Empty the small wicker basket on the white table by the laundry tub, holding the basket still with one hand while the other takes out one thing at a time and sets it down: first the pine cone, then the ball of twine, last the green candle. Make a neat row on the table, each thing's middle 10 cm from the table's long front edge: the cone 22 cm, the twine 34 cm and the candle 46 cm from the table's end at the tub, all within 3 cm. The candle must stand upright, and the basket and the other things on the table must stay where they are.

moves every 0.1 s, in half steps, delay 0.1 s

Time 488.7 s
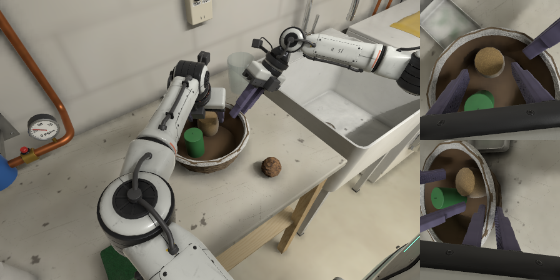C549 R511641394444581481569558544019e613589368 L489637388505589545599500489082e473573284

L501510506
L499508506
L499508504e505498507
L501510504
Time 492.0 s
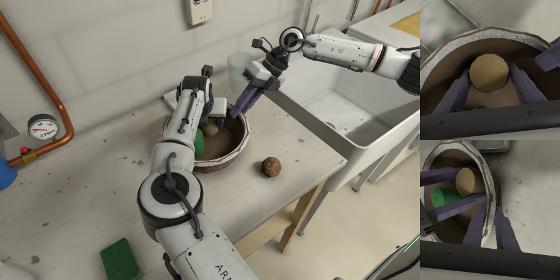C549 R511641394444581481569558544019e613589368 L490650395505589545599500489069e481581291

hold
hold
L500498500500500500495
hold
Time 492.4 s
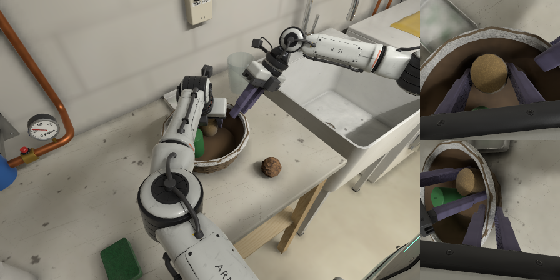C549 R511641394444581481569558544019e613589368 L490650395505589545599500489066e481581291

L500498500500500500495
hold
hold
L500500500502500500495
hold
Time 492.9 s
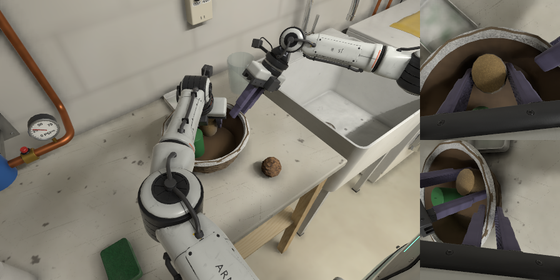C549 R511641394444581481569558544019e613589368 L490650395505589545599500489061e481581291

L500500500500498500505
hold
L500500500500500500505
hold
